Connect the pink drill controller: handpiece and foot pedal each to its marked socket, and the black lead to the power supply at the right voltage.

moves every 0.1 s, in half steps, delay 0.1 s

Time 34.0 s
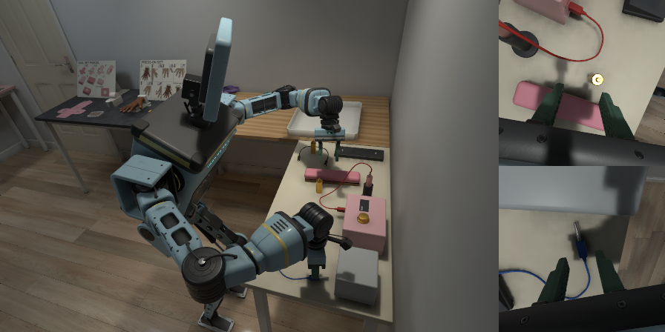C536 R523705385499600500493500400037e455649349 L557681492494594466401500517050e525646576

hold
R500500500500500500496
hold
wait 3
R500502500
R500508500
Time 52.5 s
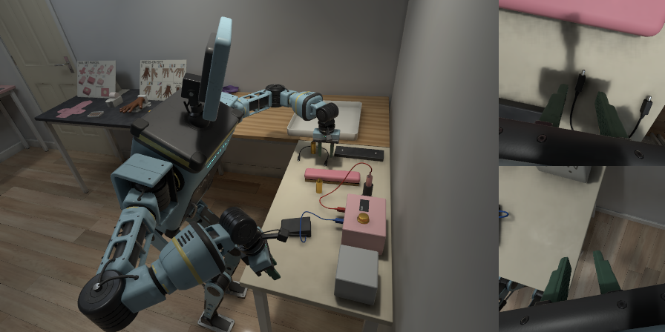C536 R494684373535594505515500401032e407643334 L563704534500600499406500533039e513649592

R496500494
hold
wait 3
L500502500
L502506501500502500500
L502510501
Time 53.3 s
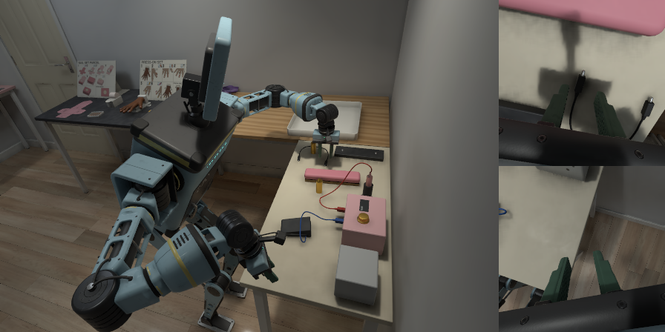C536 R492684371535593506516501401032e404643334 L563705534500600500406500533036e513649593

L502512501500502500500
L502512501500502500500
L502512501500502500500
L502512501500502500500
L502512501500502500500
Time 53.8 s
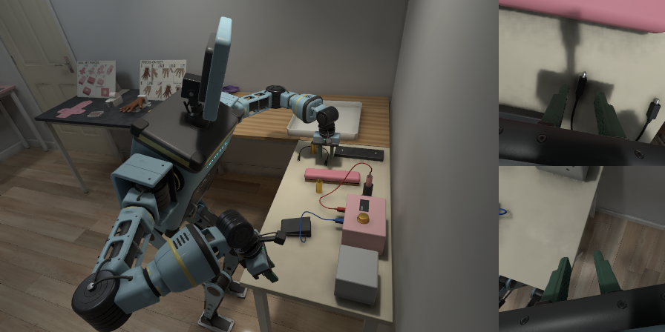C536 R492684371535593506515501401032e404643334 L563708534500600500406500535036e513650592

L502510501500502500500
L500510500
L500510500
L500512500
L502512501
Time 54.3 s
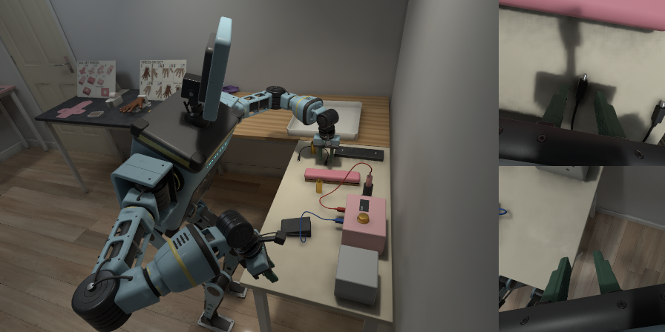C536 R492684371535593506515501401032e404643334 L564711534500600500407500536036e513651592

L500510500
L500510500
L500510500
L500510500
hold
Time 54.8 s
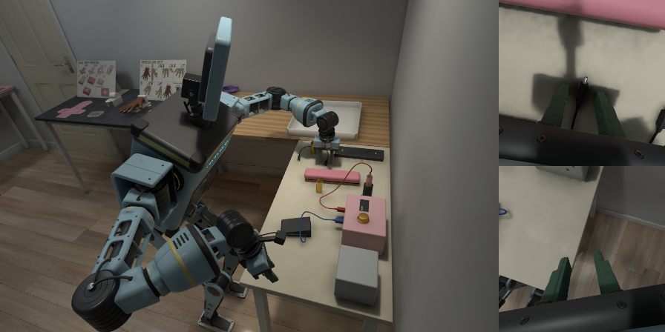C536 R492684371535593506515501401032e404643334 L564714534500600500407500536036e513652592

L500502500
L500502500
hold
L500502500
L500502500
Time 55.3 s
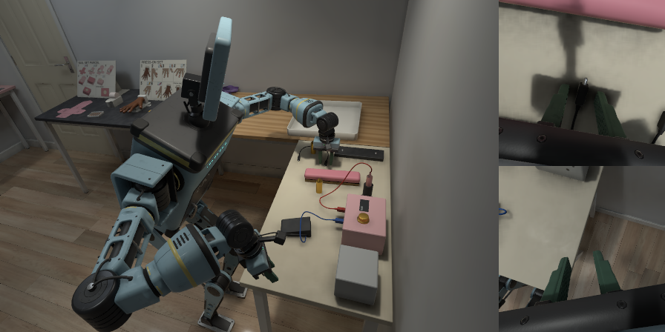C536 R492684371535593506515501401032e404643334 L564715534500600500407500536036e513652592

L501502498
L501502498
L500502500
L499502502
L497502501
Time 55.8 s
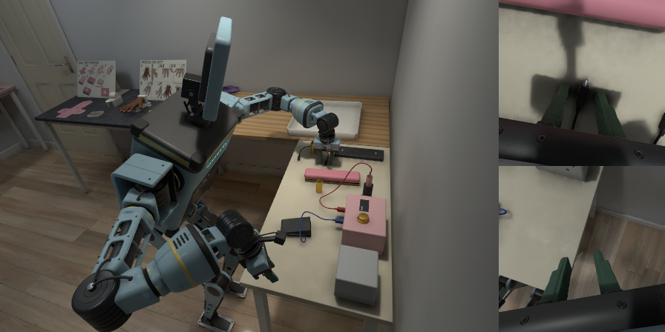C536 R492684371535593506515501401032e404643334 L564716534500600500407500536036e513652592

L498502499
L500502500
L500504500
hold
L500500500
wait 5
L502500501500500500484
L502500501500500500464
hold
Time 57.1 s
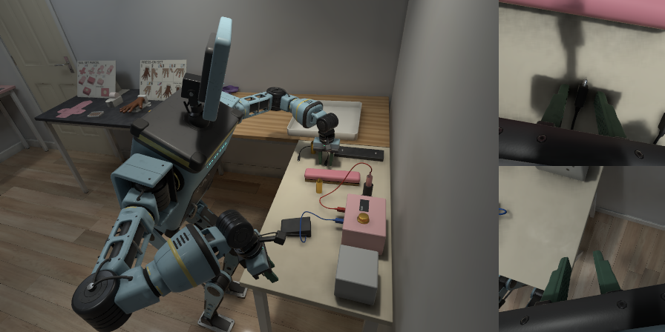C536 R492684371535593506515501401032e404643334 L564716534500600500407500536036e513652592

hold
hold
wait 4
L503496499
L503490499
L501480503
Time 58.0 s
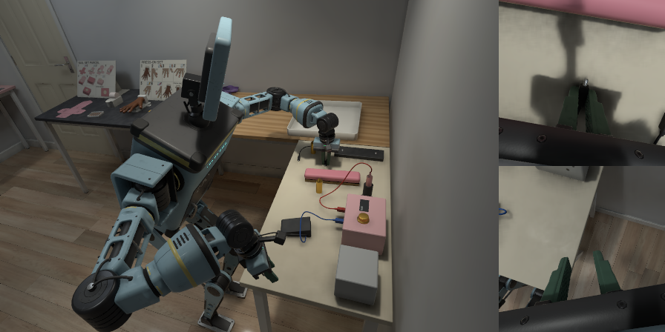C536 R492684371535593506515501401032e404643334 L564716534500600500407500536011e513652592

L500472504
L503462508
L504456511500498500500
L504452511
L504452511500498500500
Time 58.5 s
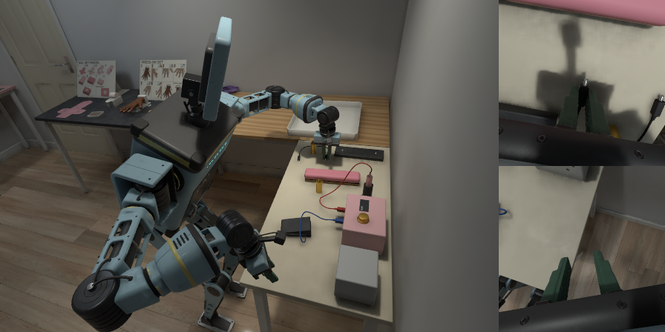C536 R492684371535593506515501401032e404643334 L565709536500600500407500536011e512650593

L506452516499498502500
L508452520497498501500
L509454524497498501500
L504456524497496501500
L500454524
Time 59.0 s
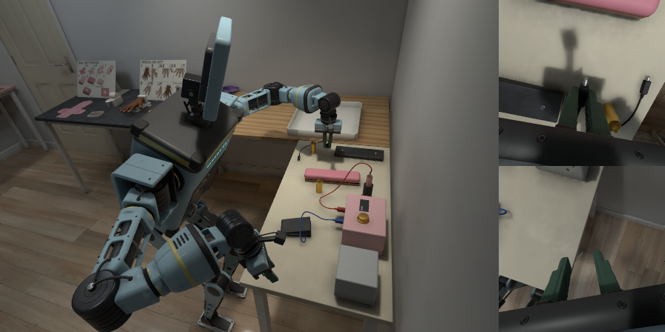C536 R492684371535593506515501401032e404643334 L566694540500600498406500534011e511646595

L496456522497498501500
L493454519497496501500
L487456518497496501500
L484458519496496503500
L483460521496494503500
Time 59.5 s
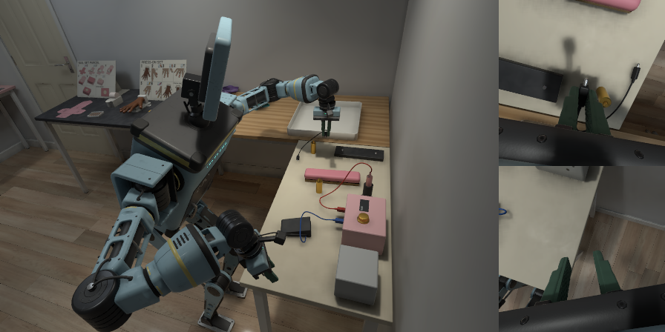C536 R492684371535593506515501401032e404643334 L565682546499600495405501531011e508643598

L482462518497494501500
L481462517497496501500
L482466516497496501500
L484472515497496501500
L489482510
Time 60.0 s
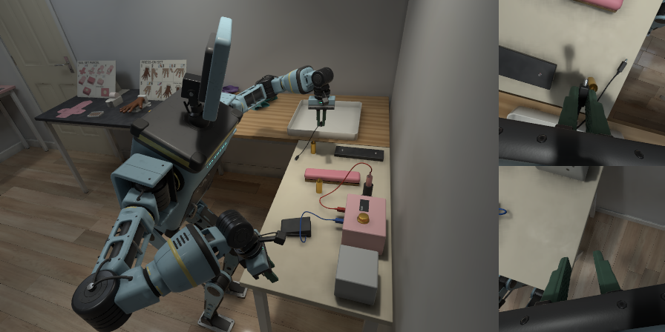C536 R492684371535593506515501401032e404643334 L560672551498600492403500526011e504641601

L493490506
hold
hold
L500498500
hold
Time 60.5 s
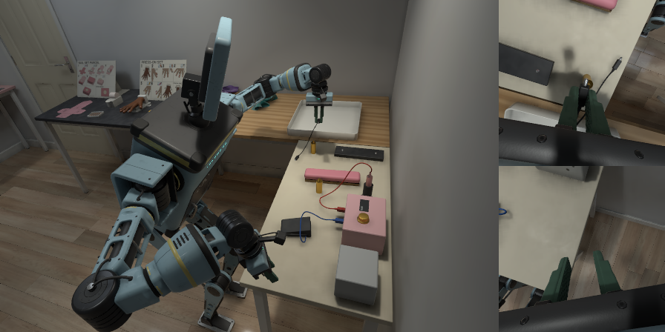C536 R492684371535593506515501401032e404643334 L558669553498600492403500525011e502640602

hold
L497498501497498501500
L493496501
L488492503496498500500
L483488503495498502500
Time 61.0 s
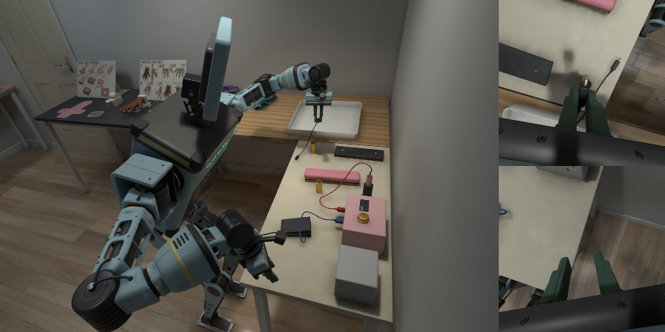C536 R492684371535593506515501401032e404643334 L557668553498599490403500524011e502640603

L476484504492498503500
L471480501490498502500
L466474502488496503500
L466470502485496504500
L468468498485494504500
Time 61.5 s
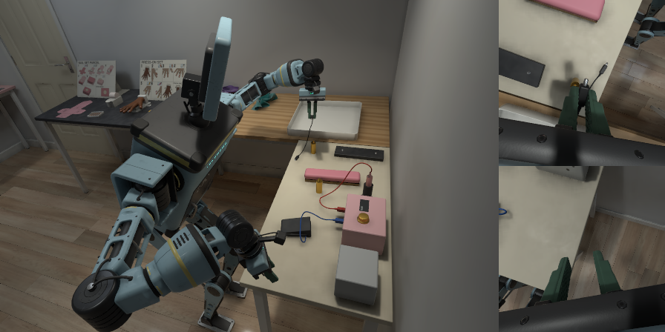C536 R492684371535593506515501401032e404643334 L551664553496598483402500522011e496639606

L468466494485494504500
L469462490483494503500
L472462489483494503500
L473462487483492503500
L472462484481492502500
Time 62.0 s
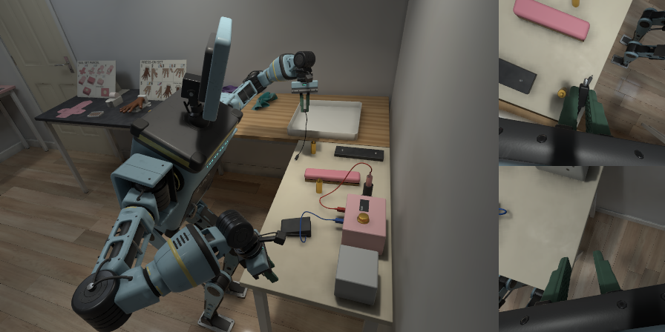C536 R492684371535593506515501401032e404643334 L542653551495594467401500516011e490637610

L472458484481492502500
L475456484481490502500
L478456481481490502500
L481456480481492502500
L483456481481492502500
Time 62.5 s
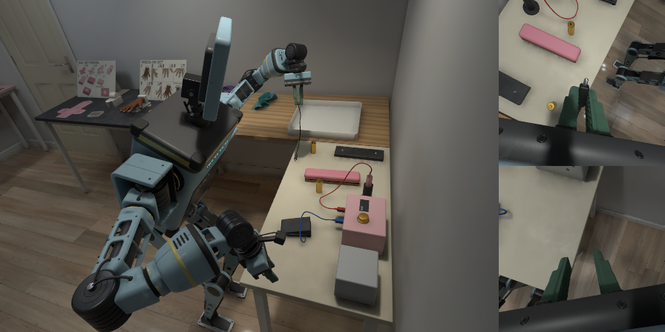C536 R492684371535593506515501401032e404643334 L535642547497587451400501507011e485636612

L486454482482490500500
L489454481484490501500
L491454482484492501500
L493454481483492499500
L495452482483490499500
